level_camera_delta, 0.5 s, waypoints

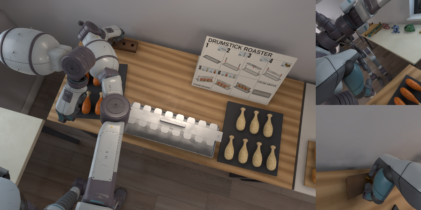R -242 1187 720, 0 100 0, 81 0 58, 14, tips 24 34 133, 26 82 134, 9 54 93. L -319 890 241, 0 100 0, 46 0 89, 19, tips 24 -31 134, 25 -86 135, 9 -54 93. Base. Camera 1216, 0 96 28, 100 0 0

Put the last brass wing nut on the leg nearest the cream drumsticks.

R499503500500500500493t500505500i500496501m499500500 L500500500500500500499t500500500i500500500m500499499 B500500500
